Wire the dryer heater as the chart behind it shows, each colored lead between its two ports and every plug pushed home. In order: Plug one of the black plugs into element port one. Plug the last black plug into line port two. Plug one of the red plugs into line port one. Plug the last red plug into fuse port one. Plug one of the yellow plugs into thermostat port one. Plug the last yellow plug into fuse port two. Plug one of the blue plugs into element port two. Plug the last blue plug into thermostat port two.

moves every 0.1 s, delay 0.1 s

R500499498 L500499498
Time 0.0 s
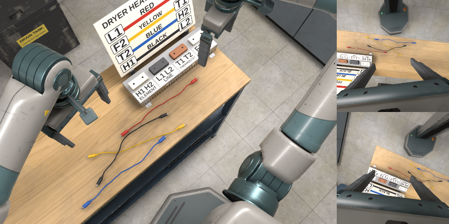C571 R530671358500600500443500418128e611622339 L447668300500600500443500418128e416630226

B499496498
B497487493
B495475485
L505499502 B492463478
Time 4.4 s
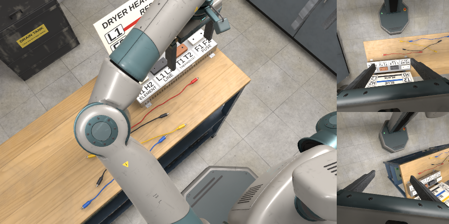C571 R611696389470592475409465479128e696661359 L512668350500600500427500432128e466631285

R478520494490506502500e488537523
R475519493490505501500e484535525
R472517492490504501500
R470515492490503500500
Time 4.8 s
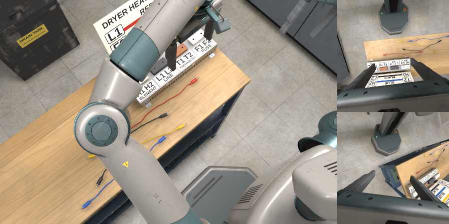C571 R604702388467589467408462488128e692672366 L512668350500600500427500432128e466630285

R468512491491502499500
R467509490492501497500e470523529 Le502502502
R466507490493501496500
R465505489494501495500e466511528 Le502501502
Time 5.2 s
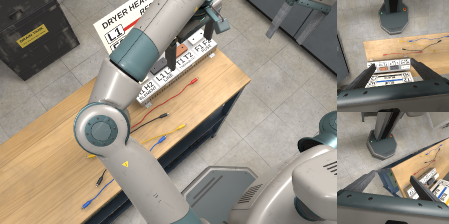C571 R592706385469586459407463494128e684680374 L512668350500600500427500432128e466630285

R463503488495500494500 L500499498
R466501488497500494500e466500525 Le501500501
R468499488498500494500e467496522 Le501500501
R471497488499500493500
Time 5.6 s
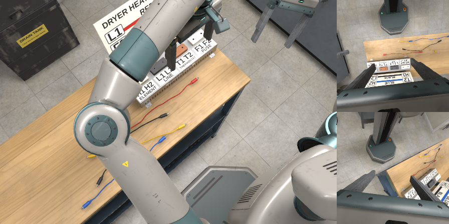C571 R581707382475586455405470495128e672681383 L511668350500600500427500432128e466630285

R473496489499500493500e467490519 Le502500502
R475495489500500492500e468487517
R477494490501501492500e469483515
R479493490503501492500e471482513
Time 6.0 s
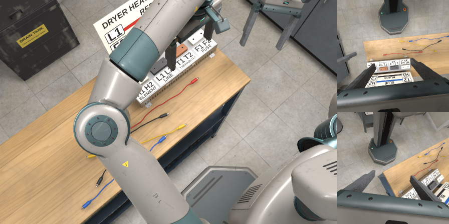C571 R574706379482587455403478495128e662677389 L512668350500600500427500432128e466630285

R481493491503501492500e473481511
R483493492504501492500
R486493493504502492500e476480508
R488493494504502493500
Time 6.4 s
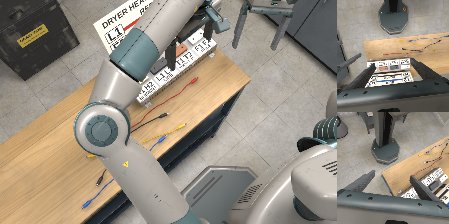C571 R568704377490590458401488496128e653671393 L512668350500600500427500432128e466630285

R490493494504502494500e482480504
R491494495504502494500
R492494496504502495500e485482502
R494494496503502495500
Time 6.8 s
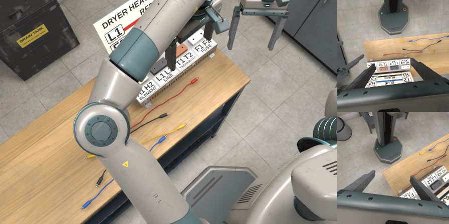C571 R564702376497593463400496498128e648665394 L511668350500600500427500432128e466630285

R495494497503501496500e489485501
R497495497503501497500
R497496498502501498500
hold
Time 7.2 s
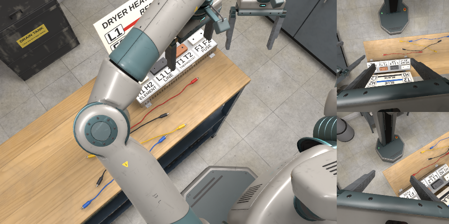C571 R563701375499594465400499499128e645661394 L512668350500600500427500432128e466630285

R499498498501500499500
hold
hold
hold
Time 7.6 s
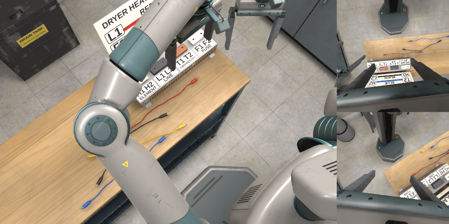C571 R563701375500594466400500499128e644660394 L512668350500600500427500432128e466630285

hold
hold
R500498498
R500498497
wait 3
R498500497500501500494 L498500496500499500494
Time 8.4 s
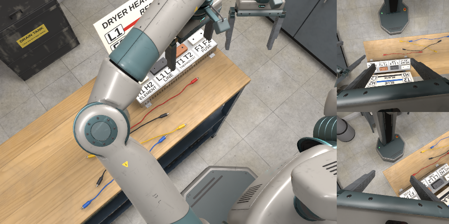C571 R563700375500594466400500499128e644660394 L512668350500600500427500432128e466630285

R495501495499501500489 L495501492500498499489e494498493
R489502490 L490504485500496497500e486495483
R483503485498502500483e487497503 L484506478500494496494e479491473
R476505478497503500500 L476508469500491494500e471488461
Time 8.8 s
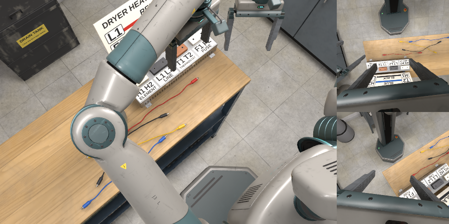C571 R561701373500594465400500500128e642660395 L510669348501600500429501430111e462628280

R471507473497503501478 L470510462499488492495e463494454
R465510468496504501500 L464512455499485490500
R460511465495504501494 L460514451499483489494
R456512464495505501500 L456516447498483488500
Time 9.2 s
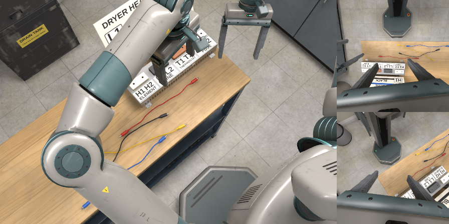C571 R549704364498592461400500505100e634659397 L498673334512599500442507419100e448628263

R454513463495505501494e461501506 L454517444498482488494e451527435
R455513463495505502500 L454517445498482488500
R456513463495505502495 L455515446498482488495
R457511463495505502500e459503502 L457515448498482488500e468531431
